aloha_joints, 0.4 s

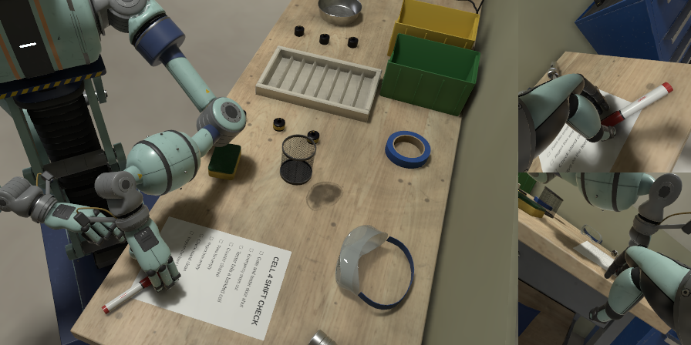R joints 21 33 -54 124 -166 39 -156, 444 34 896, 35 41 -84, 55 63 54, 42, tips 15 8 125, 15 86 126, 6 43 74, -10 40 66. L joints 56 25 -62 102 24 -98 73, 587 102 920, 0 1 -100, -96 -29 0, 31, tips 15 -24 125, 21 -70 125, 4 -70 125, -12 -70 122. Torso joints 428. Camera 1098 95 1830, -58 27 -77, 40 92 2
[0.972, 0.443, -1.083, 1.785, 0.412, -1.709, 1.282, 0.32, 0.015, -0.024, 0.125, 0.021, -0.070, 0.125, 0.004, -0.070, 0.125, -0.012, -0.070, 0.122, 0.374, 0.570, -0.946, 2.170, -2.895, 0.688, -2.721, 0.43, 0.015, 0.008, 0.125, 0.015, 0.086, 0.126, 0.006, 0.043, 0.074, -0.010, 0.040, 0.066, 0.428]

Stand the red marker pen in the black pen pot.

[0.963, 0.443, -1.085, 1.782, 0.404, -1.701, 1.284, 0.29, 0.015, -0.025, 0.125, 0.021, -0.069, 0.125, 0.004, -0.068, 0.125, -0.012, -0.068, 0.122, 0.378, 0.570, -0.947, 2.167, -2.891, 0.687, -2.721, 0.43, 0.015, 0.008, 0.125, 0.015, 0.085, 0.125, 0.006, 0.044, 0.074, -0.010, 0.040, 0.066, 0.428]
